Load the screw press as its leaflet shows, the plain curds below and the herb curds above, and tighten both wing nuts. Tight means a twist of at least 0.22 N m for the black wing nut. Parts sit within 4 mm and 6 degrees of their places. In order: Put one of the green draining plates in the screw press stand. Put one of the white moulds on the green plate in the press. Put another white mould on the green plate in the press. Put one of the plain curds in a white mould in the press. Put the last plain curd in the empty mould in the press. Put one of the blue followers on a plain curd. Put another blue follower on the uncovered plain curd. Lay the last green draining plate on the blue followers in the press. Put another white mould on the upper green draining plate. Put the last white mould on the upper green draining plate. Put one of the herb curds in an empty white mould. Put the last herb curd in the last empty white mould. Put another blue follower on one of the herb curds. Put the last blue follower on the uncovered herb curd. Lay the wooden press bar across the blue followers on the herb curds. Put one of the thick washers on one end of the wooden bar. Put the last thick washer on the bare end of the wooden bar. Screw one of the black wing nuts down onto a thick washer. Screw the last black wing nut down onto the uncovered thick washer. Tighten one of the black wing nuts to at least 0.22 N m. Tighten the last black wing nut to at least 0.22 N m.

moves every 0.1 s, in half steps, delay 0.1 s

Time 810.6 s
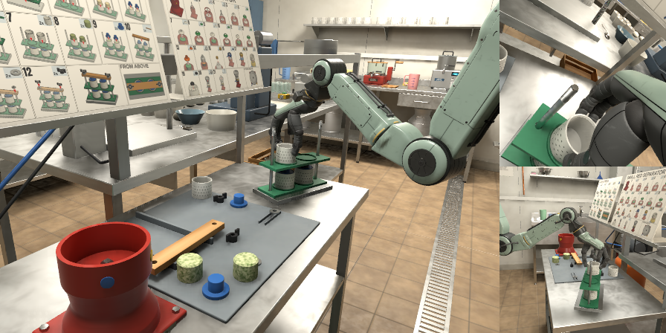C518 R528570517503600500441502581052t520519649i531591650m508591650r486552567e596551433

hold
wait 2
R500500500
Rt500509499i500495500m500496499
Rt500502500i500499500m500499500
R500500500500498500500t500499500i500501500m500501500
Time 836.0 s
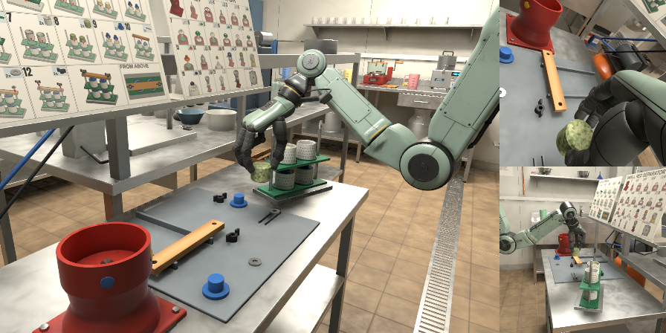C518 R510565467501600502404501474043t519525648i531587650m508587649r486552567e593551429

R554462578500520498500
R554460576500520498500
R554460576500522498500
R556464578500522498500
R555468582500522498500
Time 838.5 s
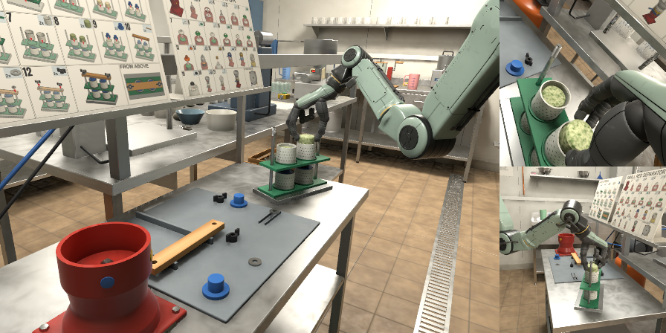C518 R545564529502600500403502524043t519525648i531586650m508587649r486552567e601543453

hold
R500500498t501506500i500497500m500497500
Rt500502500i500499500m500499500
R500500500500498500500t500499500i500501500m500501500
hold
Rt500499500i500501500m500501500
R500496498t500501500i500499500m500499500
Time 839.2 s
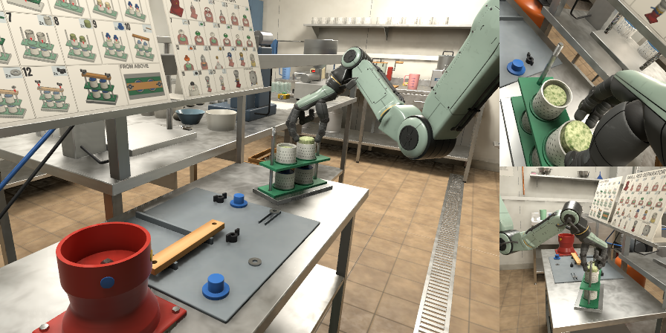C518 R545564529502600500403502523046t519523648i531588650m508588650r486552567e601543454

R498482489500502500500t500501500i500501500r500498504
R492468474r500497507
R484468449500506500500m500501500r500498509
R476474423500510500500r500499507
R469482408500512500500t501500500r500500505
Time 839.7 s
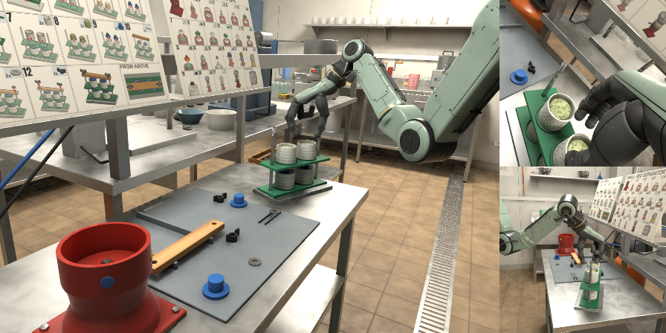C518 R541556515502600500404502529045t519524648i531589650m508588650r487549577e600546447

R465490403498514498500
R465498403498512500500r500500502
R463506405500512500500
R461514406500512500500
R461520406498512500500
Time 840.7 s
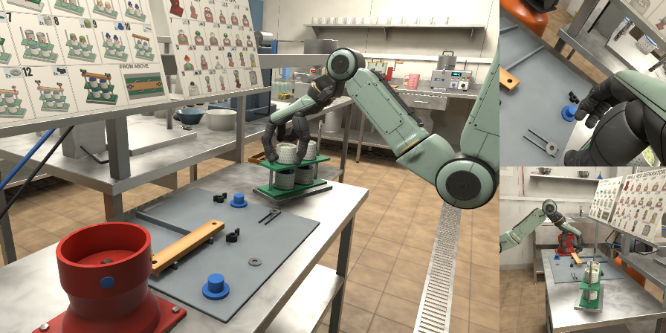C518 R520566466503600500414503551045t520524648i531589650m508589650r486549580e607555413

R456528412500514502500
R458522410500514502500
R458518410498512502500
R458518410498512502500
R456518410500512500500
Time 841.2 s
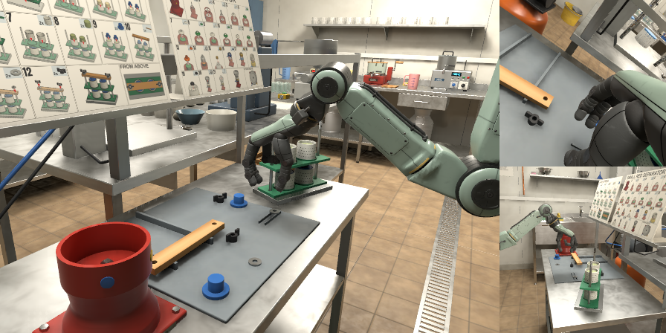C518 R506573438503600500422502563045t520524648i531589650m508589650r486549580e608556409

R456520410500512500500
R458524410498512500500
R458526410498512502500
R458528410498512502500
R458532412498512500500
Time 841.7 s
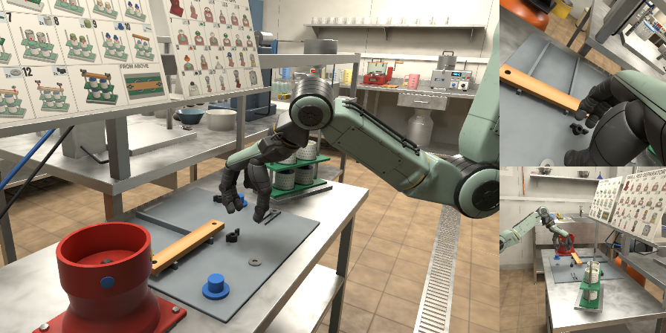C518 R495579415502600500430502571045t520524648i531589650m508589650r486549580e599554405

R460536412500512500500
R463540417500512500500
R466540423498510500500
R475538443498506500500
R485532465
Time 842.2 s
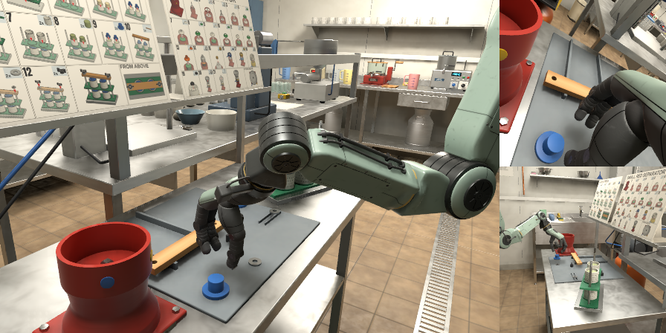C518 R485591393503600500438502578045t520524648i531589650m508589650r486549580e588551398

R494518485
hold
hold
hold
R500514502
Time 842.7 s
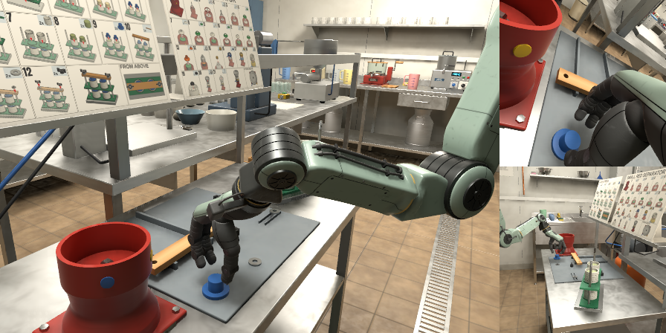C518 R485592392503600499438502578045t520524648i531589650m508589650r486549580e587551397

R500526502t500501500i500498500m500498500
R500530500t500505500i500494500m500495500
R500526498500500502500t500508500i500491500m500492500
R502514500t500510500i500490500m500490500
Rt500510500i499489500m500489500
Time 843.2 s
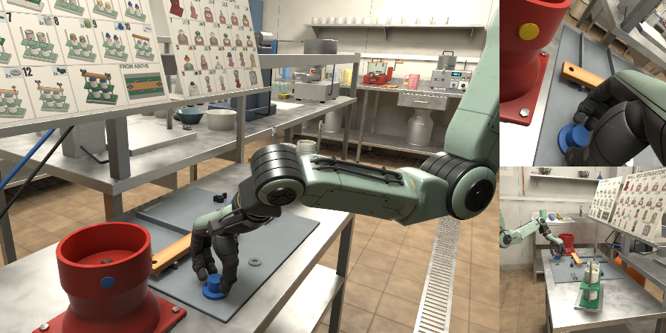C518 R485599392502600499438502578026t520533648i531578650m508579650r486549580e588552398

R500500500t500509500i499494500m500495500
Rt500499500i500498500m500499500
Rt500502499i500498499m500499499r500500499
Rt501506498i499495498m500496498r500500497
Rt501510497i499495498r500500496
hold
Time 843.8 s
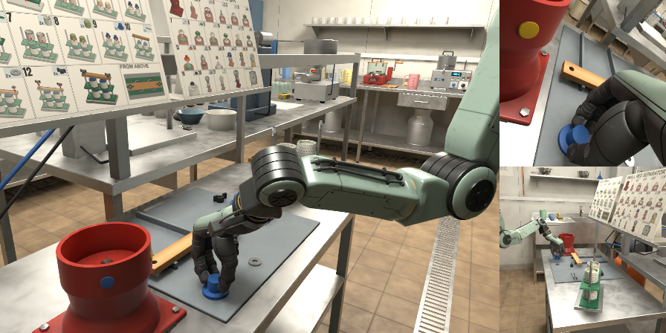C518 R485599392502600499438502578022t520534648i531575650m508576650r487549577e588552398

R502496502t501510498i499494499m500495499r500500497
R503478507r500500497
R507456517r500500497
R518446541r500501497
R530446566
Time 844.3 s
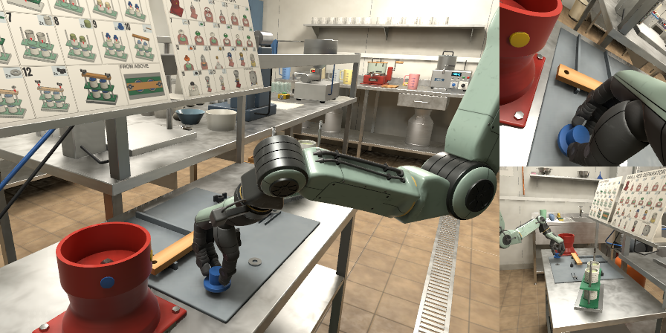C518 R487591397502600499438502578021t520534649i531575650m508575650r487549572e590552399

R538448579500502498500r500501497
R541452584
R539458585r500501497
R538462587
R538464591502502500500
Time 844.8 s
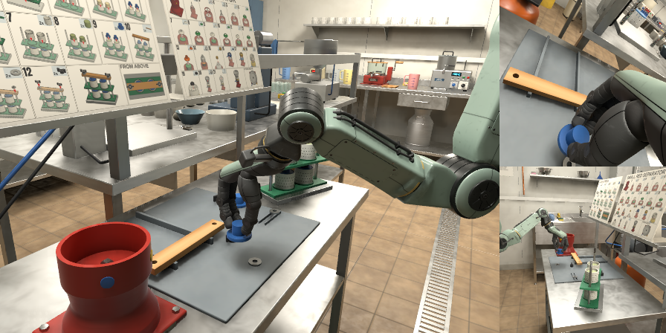C518 R498578420502600499438503578021t520534649i531575650m508575650r486551568e599554405

R538466589
R538468589
R536472589
R538472589
R540470590502502498500
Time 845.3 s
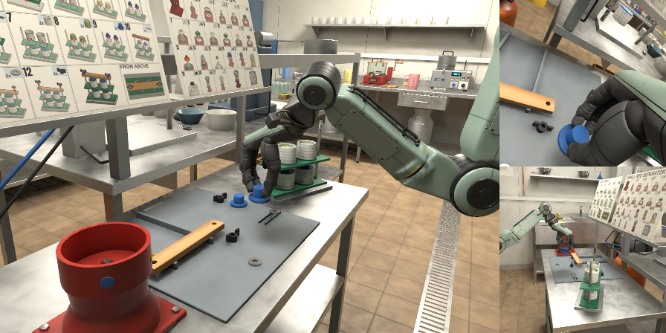C518 R509569445502600499439502579021t520534649i531575650m508575650r486551568e604555409

R542466588
R543464586500502500500
R543464586
R543464586
R542464588502502498500
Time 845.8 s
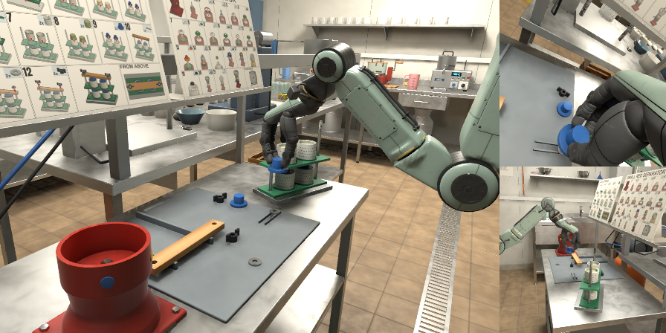C518 R520560468502600498439503579021t520534649i531575650m508575650r486551568e602555415

R540466590
R536468591
R533472595
R523484597502502500500
R512498599
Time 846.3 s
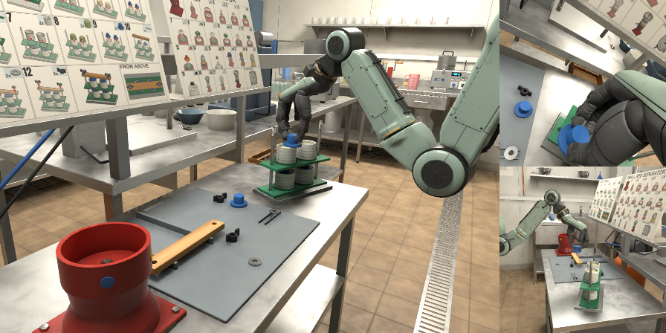C518 R530552493502600498440503580021t520534649i531575650m508575650r486551568e596552428

R500514597
R492526588502502498500
R485532564
R486532538
R491520515
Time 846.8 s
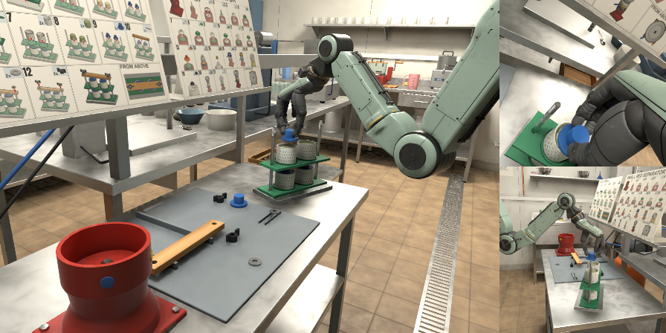C518 R529558517503600498441503581021t520534649i531575650m508575650r486551568e593548438

hold
R498500498
hold
hold
R500502498498500502500
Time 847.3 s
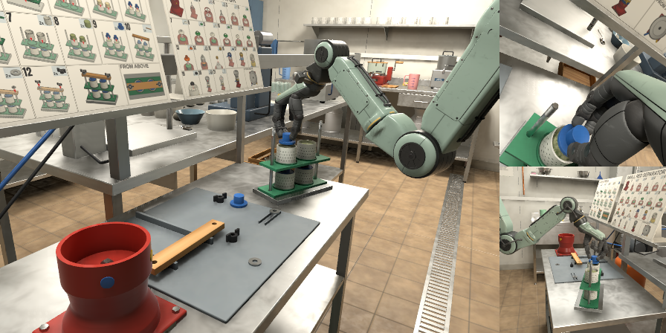C518 R529559517503600499441502581021t520534649i531575650m508575650r486551568e593548438

R500504498497500504500
R500506498
R500508498
R500510498
R498510500
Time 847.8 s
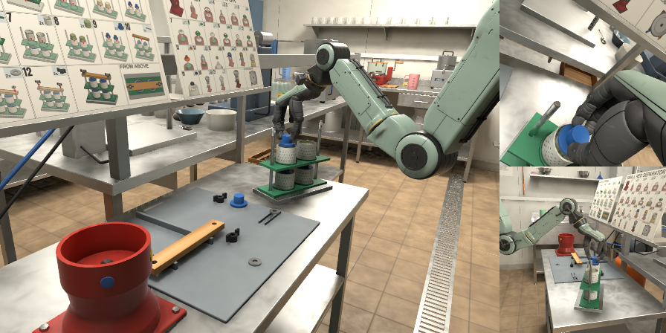C518 R529561517501600498441502581021t520534649i531575650m508575650r486551568e594549437

R500508500
R500508500
R500508500
R500508500
hold
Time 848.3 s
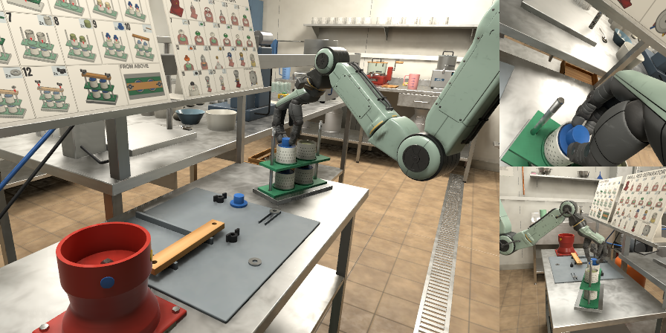C518 R528563517501600498441502581021t520534649i531575650m508575650r486551568e595549436

R500500500
hold
hold
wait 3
Rt501508499i500496499m500497499r500501500
R500500500498498500500t500503500i500499500m500499500
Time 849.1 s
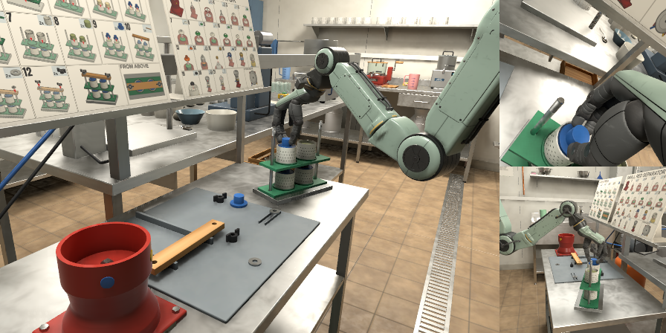C518 R528563517501600498441502580022t520534649i531575650m508575650r486551568e595549436

Rt500499500i500501500m500501500r500499500
Rr500499500
Ri500501500m500501500
R500496500t500499500i500501500m500501500
R500476498t500497500i499503500m500503500
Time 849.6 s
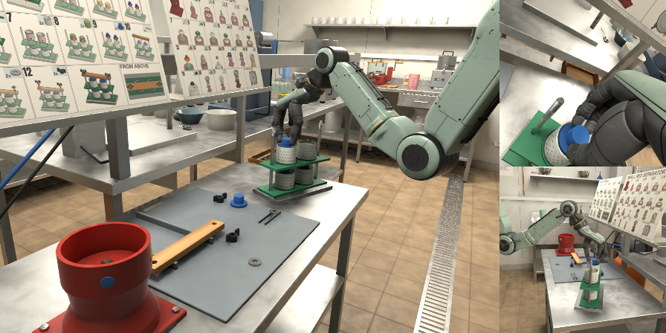C518 R528562517501600497440503580026t520532649i531577651m508577650r486550568e594549437

R498454498t500499500i499501500m500502500r500500501
R487442490500506500500t500497500i500505500m500505500r500499502
R471438479500512500500t500494500i500508500m500507500r500499506
R451452464500516498500t500492500i500509500m500509500r500499507
R437472453500518498500t500495500r500499507
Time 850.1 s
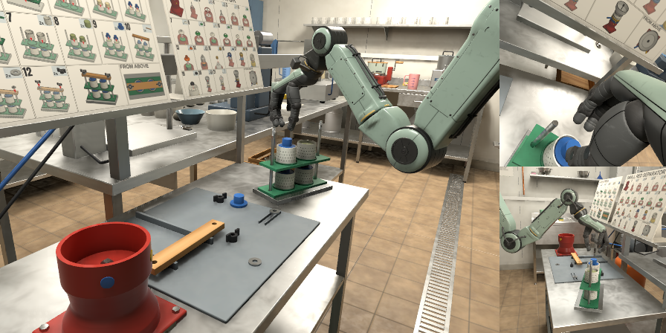C518 R521548511501600498449502586043t519525649i531587651m508587650r487549575e587546440

R431500452500518500500r500499506
R430524456500516500500
R440550460500518498500
R449570463500518500500
R457580465500518500500
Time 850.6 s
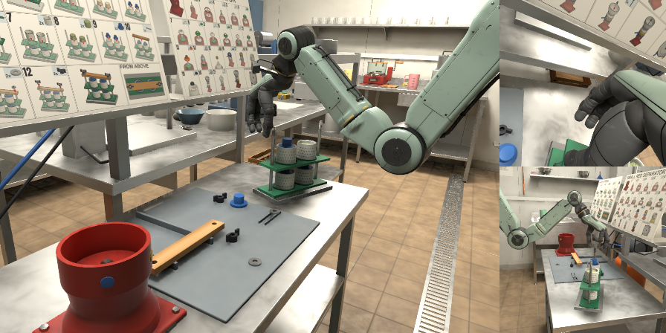C518 R504560500502600497464503593045t519524649i531588651m508589650r487548579e580546432

R463582468502520500500
R468586470502520500500
R472588471500518500500
R474586473500518500500
R479582478502516500500
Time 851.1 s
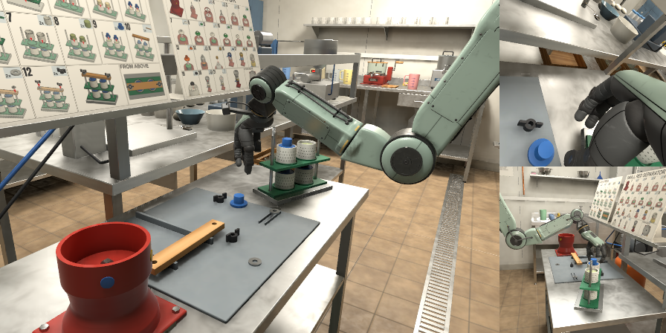C518 R496584492502600498483503598045t519524649i531588651m508589650r487548579e579547426

R486566486502510502500
R493548491
R500524498
hold
R500500500
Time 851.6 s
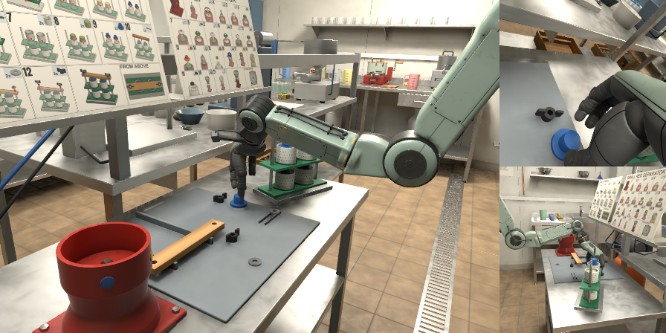C518 R494592490501600498485502599045t519524649i530588651m508589650r487548579e580548424

hold
R500502498
R500512498
R498522500t500503500i500495500m500498500
R498526500t500507500i500492500m500494500
R498524500t500510500i500490500m500491500
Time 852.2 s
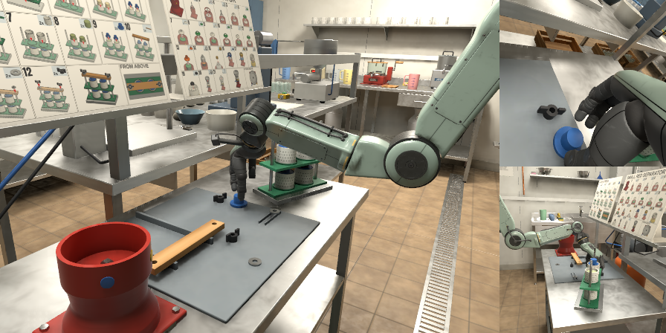C518 R494597490501600498485502599039t519526649i531584651m508586650r487548579e580548424

R500516500t500511500i500492500m500489500
Rt500510499i500492499
Rt500504499m500494499
Rt500502499m500498499
Rt501506498i499495498m500497498r500500498
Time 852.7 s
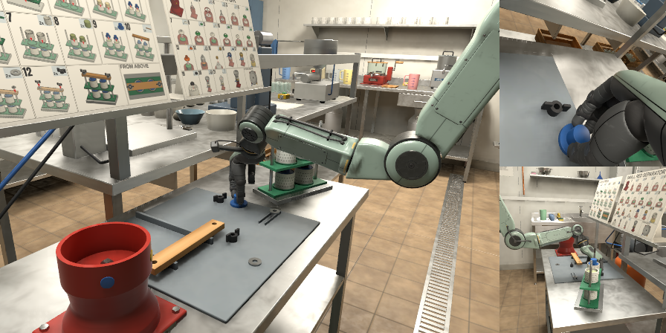C518 R494599490501600498485502599023t519534649i531575651m508577650r487548579e580548424

Rt501511497i499495498m500496498r500500496
hold
Rt501509498m500497499r500500496
R502496498r500500497
R509480497r500500497
